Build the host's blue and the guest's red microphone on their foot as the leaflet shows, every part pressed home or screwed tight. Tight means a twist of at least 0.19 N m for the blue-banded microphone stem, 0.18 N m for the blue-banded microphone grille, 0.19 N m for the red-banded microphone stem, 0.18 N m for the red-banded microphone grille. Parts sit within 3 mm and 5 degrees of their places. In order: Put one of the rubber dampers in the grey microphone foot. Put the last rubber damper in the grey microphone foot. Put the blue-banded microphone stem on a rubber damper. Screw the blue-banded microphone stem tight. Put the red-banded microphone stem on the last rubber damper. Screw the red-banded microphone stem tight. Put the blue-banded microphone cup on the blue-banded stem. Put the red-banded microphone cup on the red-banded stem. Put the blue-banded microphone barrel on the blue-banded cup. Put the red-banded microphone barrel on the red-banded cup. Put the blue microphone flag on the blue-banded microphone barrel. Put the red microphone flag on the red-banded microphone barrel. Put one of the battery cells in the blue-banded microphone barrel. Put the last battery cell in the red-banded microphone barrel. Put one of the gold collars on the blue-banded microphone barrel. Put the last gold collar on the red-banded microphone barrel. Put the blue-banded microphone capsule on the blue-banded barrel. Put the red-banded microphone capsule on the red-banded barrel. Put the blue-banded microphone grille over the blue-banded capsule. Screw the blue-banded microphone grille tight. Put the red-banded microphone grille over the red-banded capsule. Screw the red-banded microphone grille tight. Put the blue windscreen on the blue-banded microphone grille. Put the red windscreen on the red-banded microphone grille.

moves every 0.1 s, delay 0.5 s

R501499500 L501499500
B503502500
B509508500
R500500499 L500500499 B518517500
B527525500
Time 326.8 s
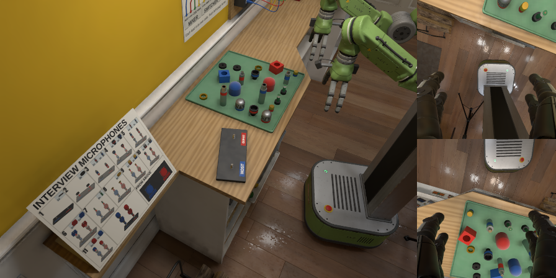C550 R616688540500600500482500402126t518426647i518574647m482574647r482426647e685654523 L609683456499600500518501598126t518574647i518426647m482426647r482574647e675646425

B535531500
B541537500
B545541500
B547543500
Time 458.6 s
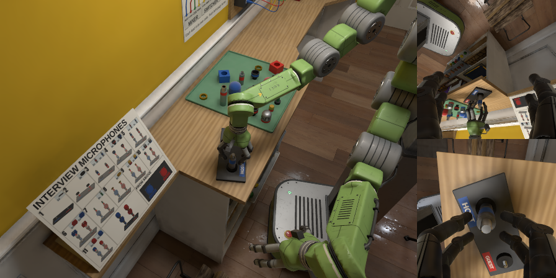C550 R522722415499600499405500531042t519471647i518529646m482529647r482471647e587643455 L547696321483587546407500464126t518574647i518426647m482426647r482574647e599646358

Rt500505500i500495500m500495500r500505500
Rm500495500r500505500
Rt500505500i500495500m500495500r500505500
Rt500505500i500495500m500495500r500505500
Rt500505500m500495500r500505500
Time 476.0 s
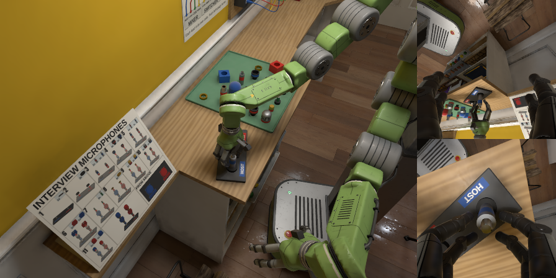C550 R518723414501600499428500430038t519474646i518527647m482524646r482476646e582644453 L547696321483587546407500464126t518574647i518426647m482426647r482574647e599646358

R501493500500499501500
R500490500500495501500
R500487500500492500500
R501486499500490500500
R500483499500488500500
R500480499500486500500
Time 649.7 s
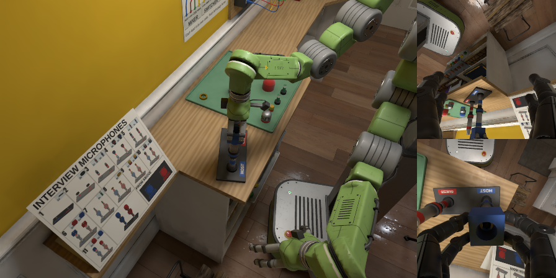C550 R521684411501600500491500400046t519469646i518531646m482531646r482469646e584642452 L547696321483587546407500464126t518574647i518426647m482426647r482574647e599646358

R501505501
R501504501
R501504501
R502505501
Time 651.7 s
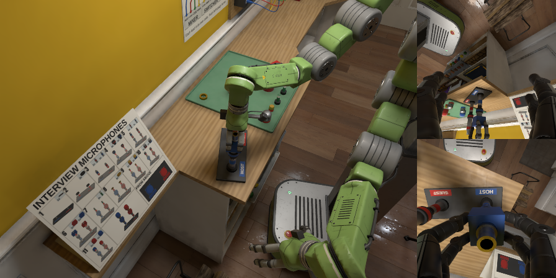C550 R521696411501600500491500400046t519469646i518531646m482531646r482469646e585645453 L547696321483587546407500464126t518574647i518426647m482426647r482574647e599646358

R502503501
R501502501
R501501501
R501501501
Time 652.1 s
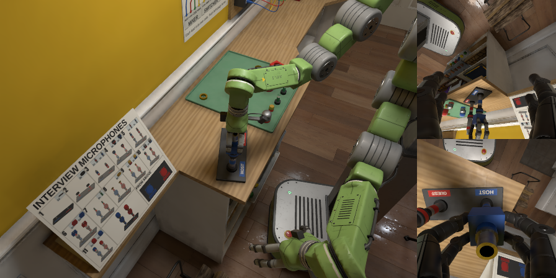C550 R521698411501600500491500400046t519469646i518531646m482531646r482469646e585646453 L547696321483587546407500464126t518574647i518426647m482426647r482574647e599646358

R502501501
R502501501
R501501501
R501501501
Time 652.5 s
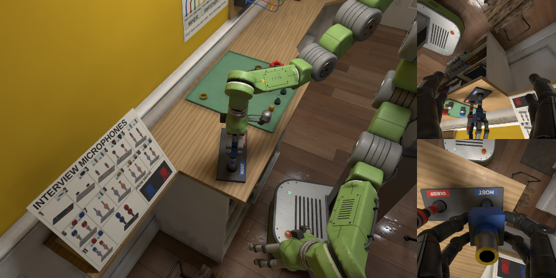C550 R521700411501600500491500400046t519469646i518531646m482531646r482469646e586646453 L547696321483587546407500464126t518574647i518426647m482426647r482574647e599646358

R501502501
hold
R501499501
hold
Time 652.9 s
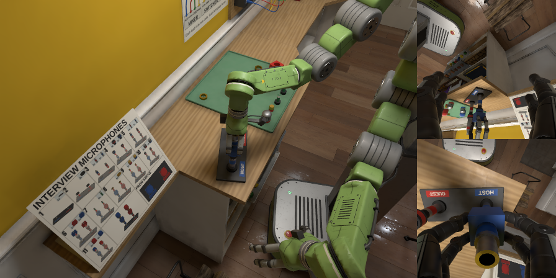C550 R521700411501600500491500400046t519470646i518531646m482531646r482469646e586646453 L547696321483587546407500464126t518574647i518426647m482426647r482574647e599646358

hold
hold
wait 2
Rt500517495i500476493m500476493r500524493
Rt500508498i500489498m500489498r500511498
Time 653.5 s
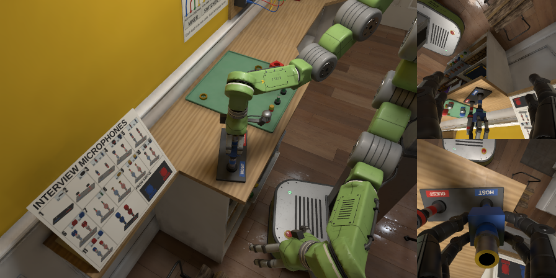C550 R521700411501600500491500400046t519470646i518531646m482531646r482469646e586646453 L547696321483587546407500464126t518574647i518426647m482426647r482574647e599646358

Rt500499500i500500501m500500501r500500501
Rt500499500i500501500m500501500r500499500
Rt500498500i500501500m500501500r500499500
Rt500498500i500502500m500502500r500498500
Rt500497500i500503500m500503500r500497500
Rt500493500i500508500m500508500r500491500
Ri500506500m500507500r500493500
Rt500495500m500505500
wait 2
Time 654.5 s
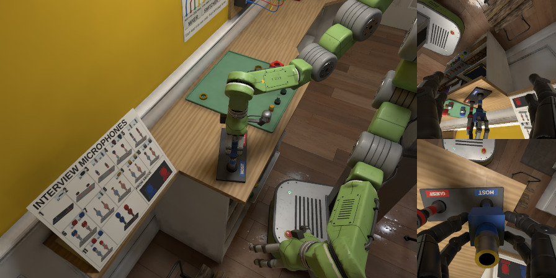C550 R521700411501600500491500400053t519466646i518535647m482535647r482466647e586646453 L547696321483587546407500464126t518574647i518426647m482426647r482574647e599646358

hold
hold
R501495501
R501489501
R502483501
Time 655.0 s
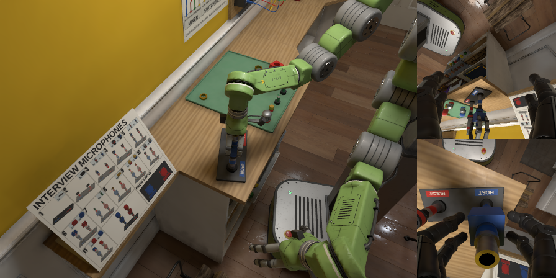C550 R521700411501600500491500400065t519459646i518540647m482541647r482459647e586646453 L547696321483587546407500464126t518574647i518426647m482426647r482574647e599646358

R502479501
R502472501
R502467502
R504466508
R507469518
R511481531
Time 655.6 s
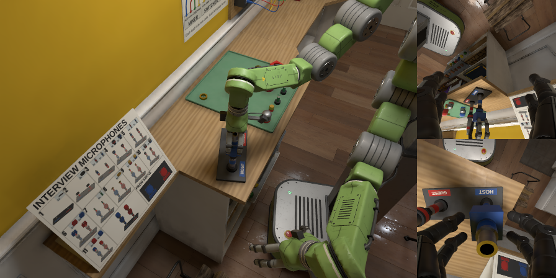C550 R521695411500600499491499400065t519459646i518540647m482541647r482459647e585645453 L547696321483587546407500464126t518574647i518426647m482426647r482574647e599646358

R516494543
R519500549
R519501550
R518502549501501499500
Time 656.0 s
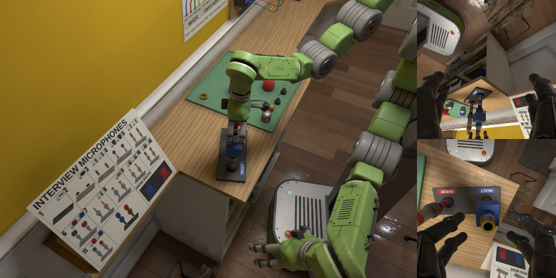C550 R522682413500600499491499400065t519459646i518540647m482541647r482459647e585643454 L547696321483587546407501464126t518574647i518426647m482426647r482574647e599646358

R517503548501503499500
R518504549501505499500
R518504550501506499500
R518503549501507500500
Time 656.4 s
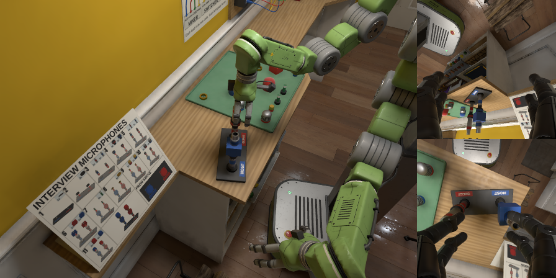C550 R528679431500600499491499400065t519459646i518540647m482541647r482459647e594646465 L547696321483587546407501464126t518574647i518426647m482426647r482574647e599646358

R519504549501508500500
R519506549501508499500
R519509548501508499500
R520511548501508499500
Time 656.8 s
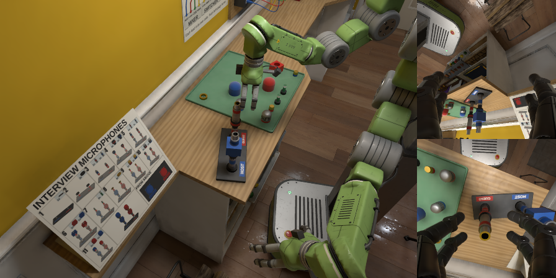C550 R535680451500600499486499401065t519459646i518540647m482541647r482459647e605647475 L547696321483587546407501464126t518574647i518426647m482426647r482574647e599646358

R520513547501508499500
R520514546501509499500
R521515546501509500500
R521516545501508500500
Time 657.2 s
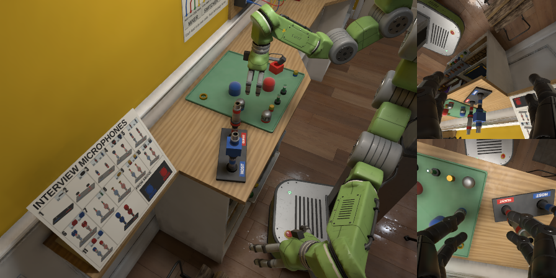C550 R543682471500600499475499403065t519459646i518540647m482541647r482459647e615649482 L547696321483587546407500464126t518574647i518426647m482426647r482574647e599646358

R521516545501508499500
R521516545501508499500
R522515545501508500500
R522515545501508500500
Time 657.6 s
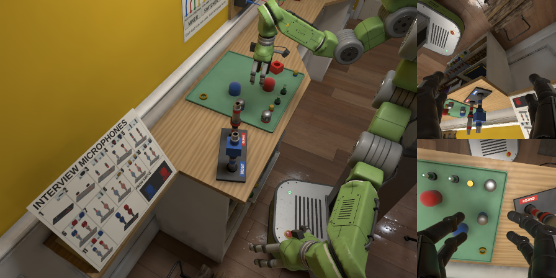C550 R551687491500600499463499407065t519459646i518540647m482541647r482459647e623653485 L547696321483587546407501464126t518574647i518426647m482426647r482574647e599646358

R521515545501508500500
R520515545501509500500
R520516545501509499500
R520516546501508499500
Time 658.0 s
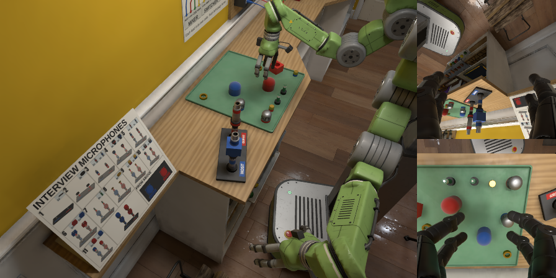C550 R559694510500600499452499412065t519459646i518540647m482541647r482459647e628657486 L547696321483587546407500464126t518574647i518426647m482426647r482574647e599646358

R521515545501508500500
R522515545501508500500
R522515544501508500500
R521516544501508500500
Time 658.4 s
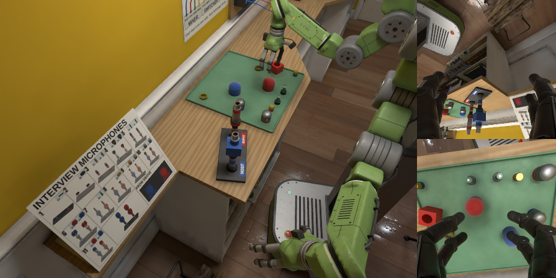C550 R567700529500600499441499419065t519459646i518540647m482541647r482459647e628659488 L547696321483587546407500464126t518574647i518426647m482426647r482574647e599646358

R519517542501508500500
R516523534501506500500
R512528524501505500500
R507529514
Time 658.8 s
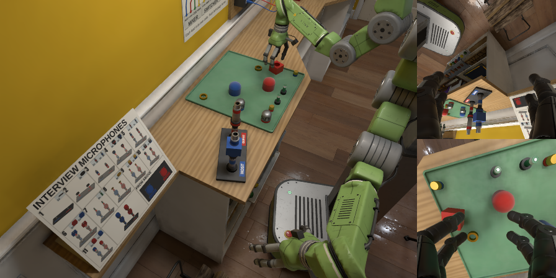C550 R576707548500600499432499426065t519459646i518540647m482541647r482459647e625661494 L547696321483587546407500464126t518574647i518426647m482426647r482574647e599646358

R503527506502502500500
R501523502
R501518500501500500500
R500511500
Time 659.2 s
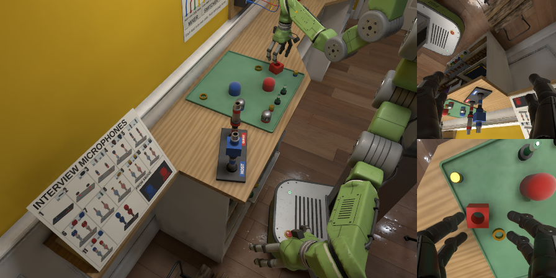C550 R583716564500600498425499433065t519459646i518540647m482541647r482459647e623662501 L547696321483587546407500464126t518574647i518426647m482426647r482574647e599646358

R501507499
R501504500
hold
hold
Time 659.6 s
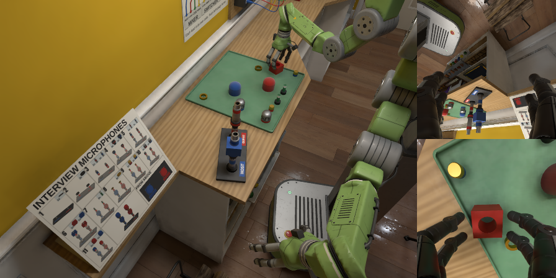C550 R584727567500600500424500436065t519459646i518540647m482541647r482459647e623663502 L547696321483587546407500464126t518574647i518426647m482426647r482574647e599646358

hold
hold
hold
R501500499
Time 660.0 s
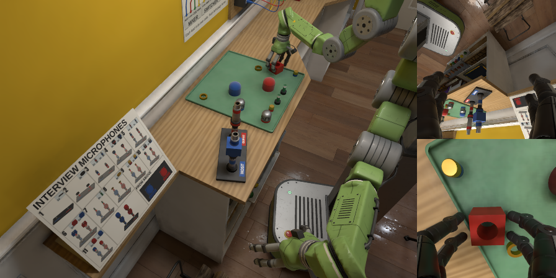C550 R584730567500600500424500435065t519459646i518540647m482541647r482459647e623663502 L547696321483587546407500464126t518574647i518426647m482426647r482574647e599646358

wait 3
Rt500505500i500495500m500495500r500505500
hold
Rt500505500i500495500r500505500
Rt500505500i500495500m500495500r500505500
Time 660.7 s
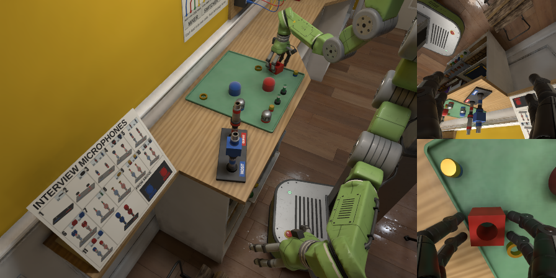C550 R584730567500600500424500435065t519459646i518540647m482541647r482459647e623663501 L547696321483587546407500464126t518574647i518426647m482426647r482574647e599646358

Rt500505500i500495500m500495500r500505500
Rt500505500i500495500m500495500r500505500
Rt500505500i500495500m500494500r500506500
Rt500501500i500498500m500498500r500502500
Rt500508498i500488497m500488497r500512497
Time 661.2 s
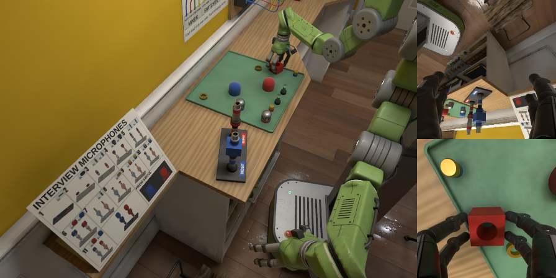C550 R584730567500600500424500435054t519465646i518535647m482536647r482465647e623663501 L547696321483587546407500464126t518574647i518426647m482426647r482574647e599646358

Rt500515496i500477493m500477493r500522493
Rt500520494i500471490m500471490r500528490
Ri500473491m500473491r500527491
Ri500473492
Rt500518495
Rm500473492
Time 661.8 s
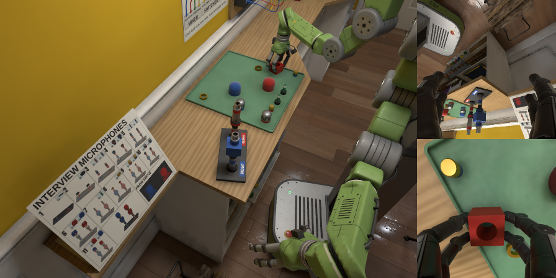C550 R584730567500600500424500435048t519468646i518532647m482532647r482469647e623663501 L547696321483587546407500464126t518574647i518426647m482426647r482574647e599646358

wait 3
R501497500
R501493500
R501489500
R501485499
R501479500
R500475499
R499471496499499500500
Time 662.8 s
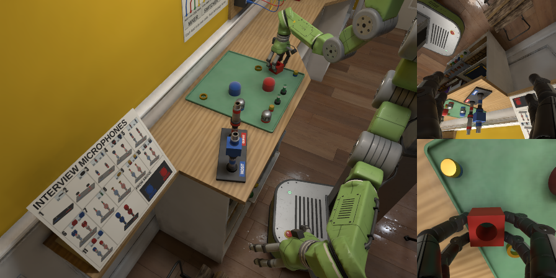C550 R584729567500600500424500435046t519469646i518531646m482531646r482469646e623663501 L547696321483587546407500464126t518574647i518426647m482426647r482574647e599646358

R496467491500498500500
R491469481500496500500
R486472472499494500500
R483477465499493499500
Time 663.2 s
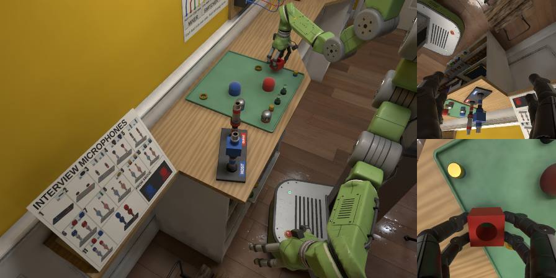C550 R584722567500600500424500435046t519469646i518531646m482531646r482469646e624662501 L547696321483587546407500464126t518574647i518426647m482426647r482574647e599646358

R480481461499492500500
R478483460499491500500
R478483460499491500500
R479483460499491500500
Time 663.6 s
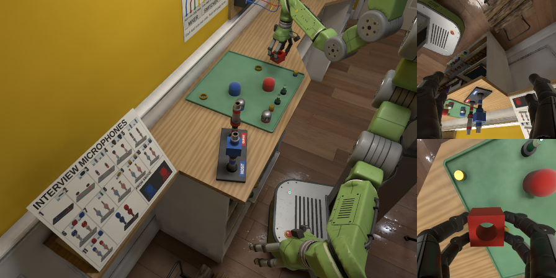C550 R581709560500600501427500432046t519469646i518531646m482531646r482469646e624660497 L547696321483587546407500464126t518574647i518426647m482426647r482574647e599646358

R480483460499492500500
R480482460499491500500
R480482460499491500500
R479482459499491500500
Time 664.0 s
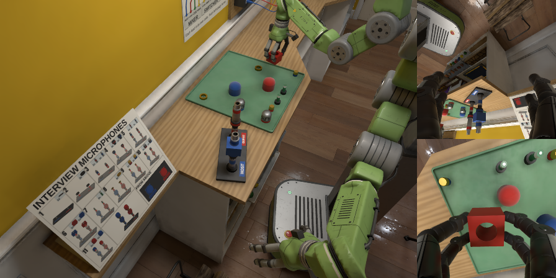C550 R572700544500600501435501424046t519469646i518531646m482531646r482469646e625659492 L547696321483587546407500464126t518574647i518426647m482426647r482574647e599646358

R479482459499491500500
R479482460499491500500
R480483460499491500500
R480483460499491501500
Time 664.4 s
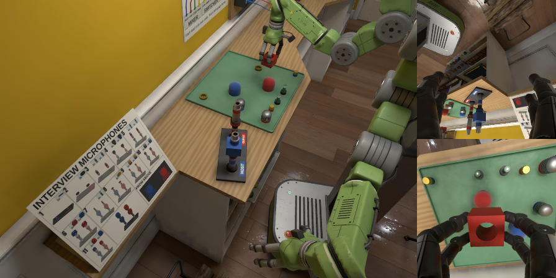C550 R563693527500600501446501416046t519469646i518531646m482531646r482469646e625655489 L547696321483587546407500464126t518574647i518426647m482426647r482574647e599646358

R481483460499492501500
R481483461499492500500
R481484461499491500500
R480486459499491501500
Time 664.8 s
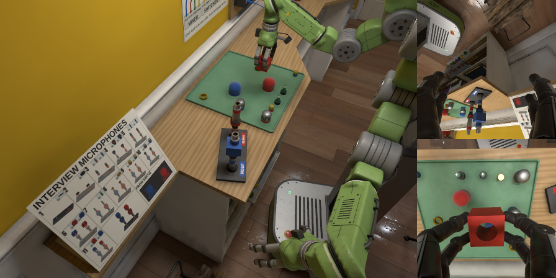C550 R553685509501600501457501410046t519469646i518531646m482531646r482469646e621650487 L547696321483587546407500464126t518574647i518426647m482426647r482574647e599646358

R480488458499491501500
R481491458499491500500
R482493458499492500500
R483496459499493501500
